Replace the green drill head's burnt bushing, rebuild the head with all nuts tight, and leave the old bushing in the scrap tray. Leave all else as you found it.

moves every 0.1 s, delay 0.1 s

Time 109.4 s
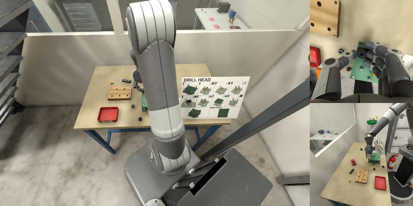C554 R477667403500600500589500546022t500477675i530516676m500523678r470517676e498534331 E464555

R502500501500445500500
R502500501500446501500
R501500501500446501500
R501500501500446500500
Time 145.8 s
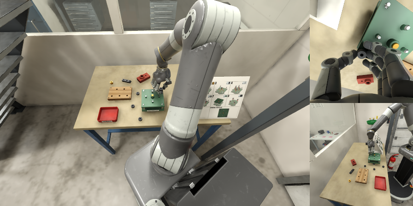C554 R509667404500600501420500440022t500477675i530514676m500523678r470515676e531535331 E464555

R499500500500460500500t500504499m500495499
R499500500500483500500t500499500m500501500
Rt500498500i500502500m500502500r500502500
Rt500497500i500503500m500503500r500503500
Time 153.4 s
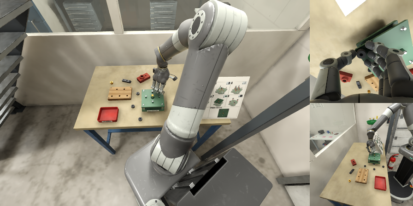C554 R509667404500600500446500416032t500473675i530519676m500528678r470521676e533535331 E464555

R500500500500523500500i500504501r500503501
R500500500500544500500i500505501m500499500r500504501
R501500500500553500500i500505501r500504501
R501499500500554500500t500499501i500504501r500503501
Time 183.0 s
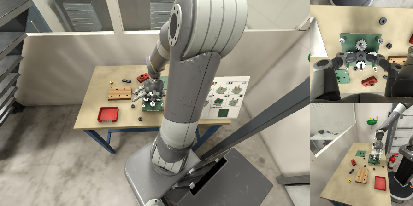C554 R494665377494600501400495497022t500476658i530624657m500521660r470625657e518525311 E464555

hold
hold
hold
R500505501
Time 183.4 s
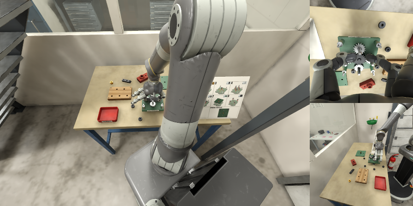C554 R493666376494600500400494496022t500476658i530624657m500521660r470625657e518525312 E464555

R500510501
R500514501
R500516500t500504500m500496500
R500514500t500505500m500495500e506505514
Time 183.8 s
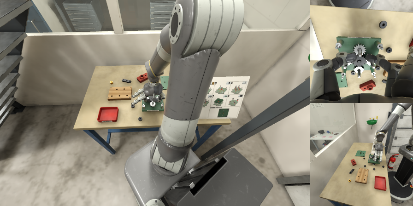C554 R493671377494600500400494496022t500476658i530624657m500521660r470625657e520527317 E464555

R500510500t500505500e505504510
R500505500t500504500m500495500
Rt500498500m500495500
Rm500495500
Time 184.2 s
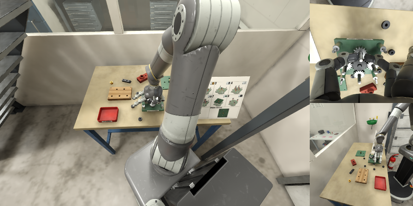C554 R493674377494600500400494496011t500481658i530624657m500516660r470625657e521528320 E464555

Rm500495500
Rm500495500
Rt500502499m500498499
Rt500506497i500495504m500494496r500497503
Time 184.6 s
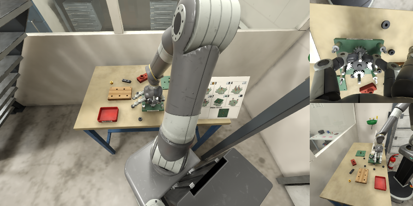C554 R493674377494600500400494496010t500478658i530624657m500511660r470625657e521528320 E464555

Rt500510496i500493506m500490493r500493506
Rt500510495i500493506m500488492r500493506
R500499500t500510496i500492506m500487493r500492506
R500496500i500492506r500492506
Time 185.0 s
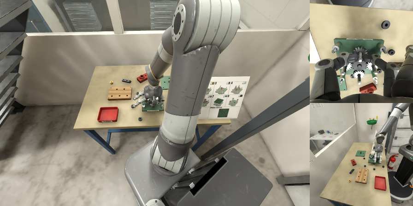C554 R493674377494600500400494496006t500481657i530618662m500511659r470619662e521528320 E464555

R500491500i500492506r500492506
R500485500t500508496i500492505m500486492r500492505
R499480501i500492505r500492505
R493475504i500492505r500493504
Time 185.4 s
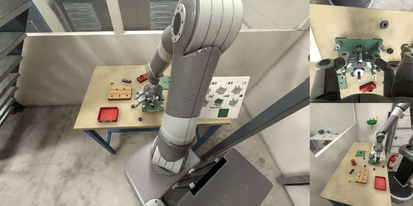C554 R493670377494600500400494496006t500482657i530608669m500511660r470609669e520526315 E464555

R485472509i500492505r500492504
R474473515i500492504
R465477520i500495502r500494503
R460491524i500497501r500494503
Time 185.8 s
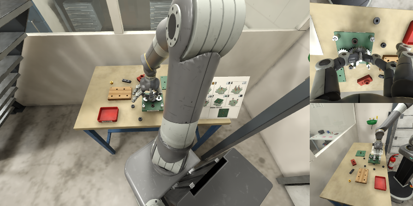C554 R485658382494600500400494496006t500482657i530599675m500511660r470600674e516525313 E464555

R458505526i500497501
R457517526
R456524526500500500500
R455526526
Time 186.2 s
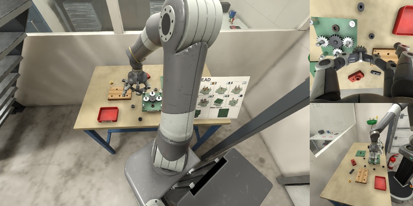C554 R466662393494600499400494496006t500482657i530596676m500511660r470595676e513533332 E464555

R455526526
R459525524
R465524521
R476520514
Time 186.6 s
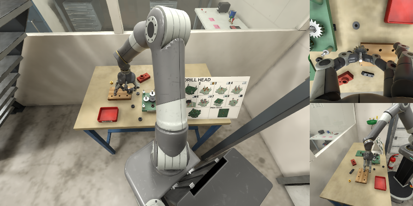C554 R445674405495600499400495496006t500482657i530595676m500511660r470595676e503545348 E464555

R487514508
R495506503
R499501501
hold
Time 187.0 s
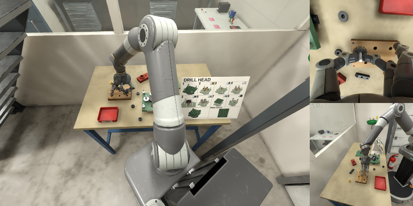C554 R442678407494600499400494496006t500482657i530595676m500511660r470595676e500549351 E464555

hold
hold
hold
R501499501
hold
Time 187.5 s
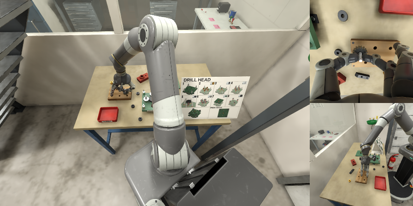C554 R442678407494600500400494496006t500482657i530595676m500511660r470595676e500549351 E464555

hold
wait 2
R500501500
R501502500500500501500
R501503500
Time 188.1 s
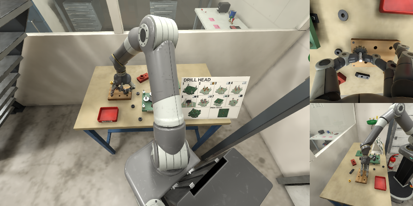C554 R442679407494600500400494496006t500482657i530595676m500511660r470595676e501549351 E464555

R501504500499500501500
R500504500
R500505500
R500505499
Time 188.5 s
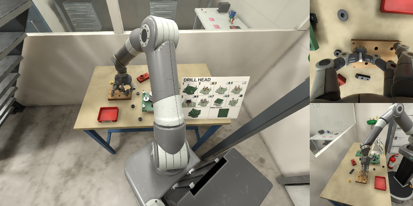C554 R442681407493600499400493496006t500482657i530595676m500511660r470595676e501550353 E464555

R500505499
R500504500
R500504500e503503503
R500504500
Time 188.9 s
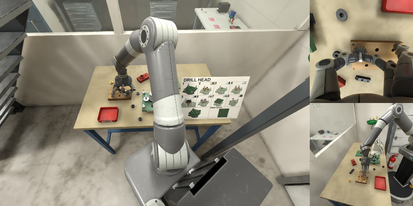C554 R442683407493600499400493496006t500482657i530595676m500511660r470595676e501551354 E464555

R500504500
R500504500
R500503500
hold
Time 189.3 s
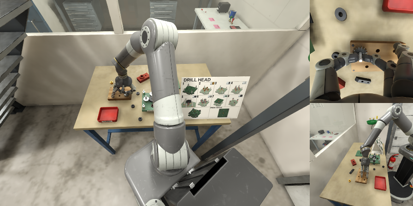C554 R442685407493600499400493496006t500482657i530595676m500511660r470595676e501552355 E464555

hold
R500500500t500506497m500489494
Rt500502499m500496498
Rt500499500m500501500
Rt500498500m500502500
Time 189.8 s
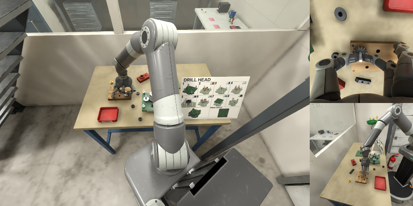C554 R442685407493600499400493496009t500480658i530595676m500513660r470595676e501552355 E464555

Rt500497500m500503500
Rt500496500m500504500
Rt500493501i500514493m500509500r500514492
Rt500496500i500520489r500519489
Rt500499500i500520488m500505500r500523485
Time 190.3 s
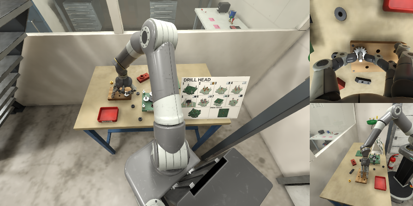C554 R442685407493600499400493496023t500475658i530610669m500521660r470609669e501552355 E464555

R500499500i500515489r500517488
R500492500i500511491r500511491
R501484499t500498500i500508493m500503500r500507495
R506478496
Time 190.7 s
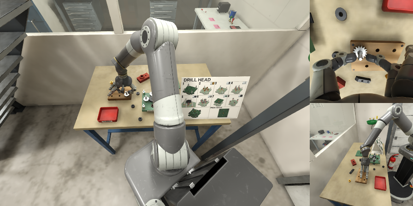C554 R442681407493600499400493496024t500475658i530623658m500523660r470624658e502551353 E464555

R514475492499500500500
R526476485498499499500i500501499
R535478479497499499500
R541481476496499499500i500501500
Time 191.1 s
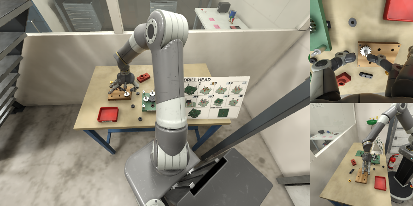C554 R455670400493600497400493495027t500474657i530624657m500524660r470624657e509542344 E464555

R544483475496499499500
R545484474496499498500
R544484474496499498500
R544488474495499498500
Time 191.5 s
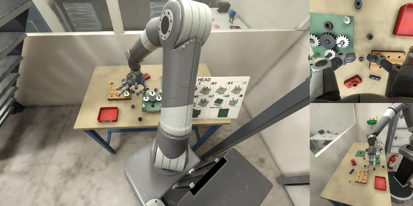C554 R472664390495600493400495494028t500473658i530625657m500524660r470624657e517532330 E464555

R544495475495499498500
R541505476496499499500
R536513479497499499500
R526520485497499498500
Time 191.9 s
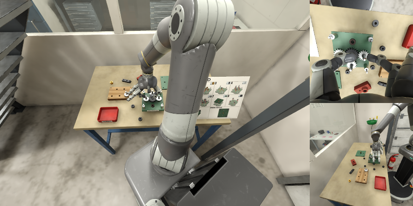C554 R490665379496599488400495492028t500473658i530625657m500524660r470624657e521529322 E464555

R515524492
R506523497
R502518498
R500509499
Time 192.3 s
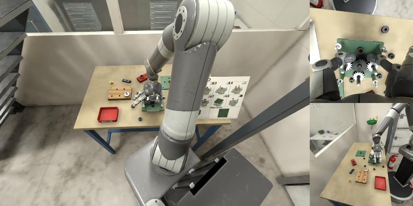C554 R494675377498599486400497492028t500473658i530625657m500524660r470624657e523532328 E464555

hold
hold
R500500500
R500501500
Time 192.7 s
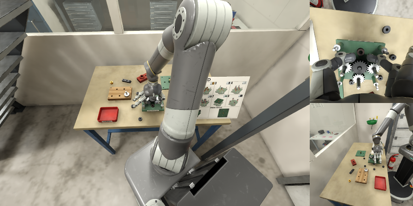C554 R494676377498599486400497492028t500473658i530625657m500524660r470624657e523532328 E464555

R500504500
R500508500
R500510500e505506510
R501511501e506506510
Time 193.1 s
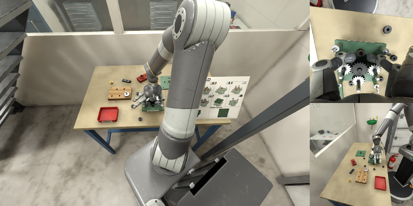C554 R494679377498599486400497492028t500473658i530625657m500524660r470624657e524534331 E464555

R501509501e502505508
R500506500t500504500m500496500
Rt500505500m500495500
R500501500m500495500
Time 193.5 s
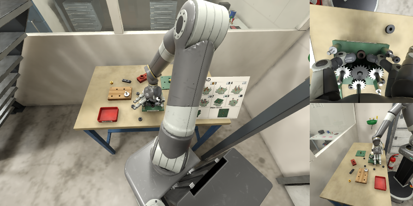C554 R494682377498599486400497492021t500477658i530625657m500521660r470624657e524535334 E464555

Rt500504500m500495500
Rm500495500
Rt500498500m500498500
Rt500500499i500499501m500496498r500499501
Rt500501498i500496503m500496497r500497503
Rt500503499i500495504m500494497r500495504
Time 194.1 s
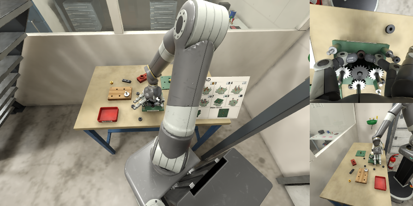C554 R494682377498599486400497492017t500477657i530625657m500518660r470624658e524535334 E464555

Ri500495504m500495498r500495504
R501499500i500492506r500496503
R500498500t500504499i500492506m500494498r500494505
R500496500t500504498i500492506m500492497r500492506
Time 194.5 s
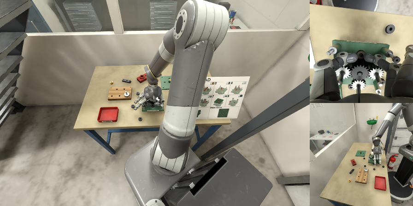C554 R494681377498599486400497492016t500478658i530617663m500517660r470618662e524535333 E464555

R500494500t500505498i500492505
R500492500t500506497i500492505m500491496
R500490499t500507497i500493504m500490495r500496503
R500490500i500493504m500489495r500494503
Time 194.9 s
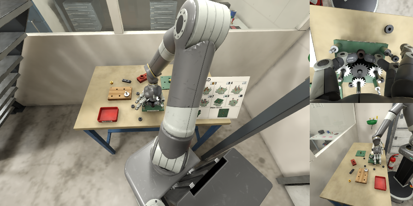C554 R494679377498599486400497492016t500478658i530607670m500517660r470611668e524533330 E464555

R500492500t500508496i500493504m500488494r500494503
R500495500i500493504r500495503
Ri500494503r500493504
Ri500495502r500492504
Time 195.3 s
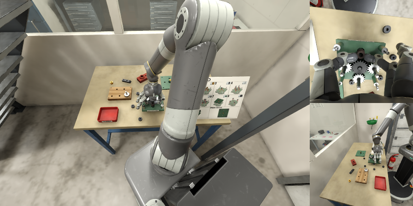C554 R494676377498599486400497492016t500478658i530599675m500517660r470604672e524532329 E464555

Rr500495503
R500499500i500498501r500496502
R500493500r500496501
R500485500r500498501
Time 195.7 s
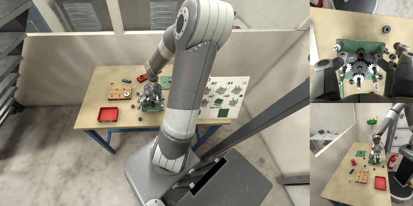C554 R494675377498599486400497492016t500478658i530595676m500517660r470598675e524532328 E464555

R497479499500501500500r500498501
R491476498499503500500
R480477497499505501500
R469481496500508501500
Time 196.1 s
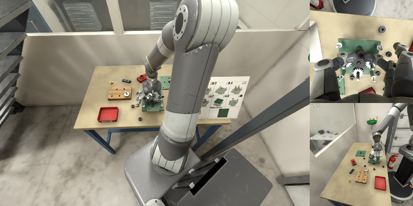C554 R489665376497599486400496496016t500478658i530595676m500517660r470595676e521528320 E464555

R459488494500511501500
R451494493499513501500
R449502494500514501500
R450509493500514501500
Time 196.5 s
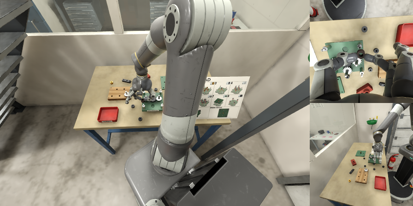C554 R472661374494599487401496513016t500478658i530595676m500517660r470595677e514528321 E464555

R451513492500514502500
R451516493500513502500
R450517493501513502500
R450517493501514502500
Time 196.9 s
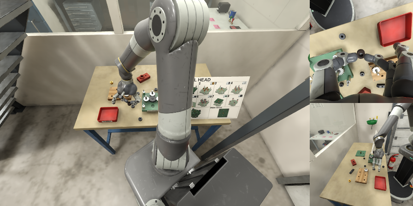C554 R450668371490599488406495533016t500478658i530595676m500517660r470595677e506532329 E464555

R450516493501514502500
R451516493501513502500
R453516493501513502500
R457515494501512501500
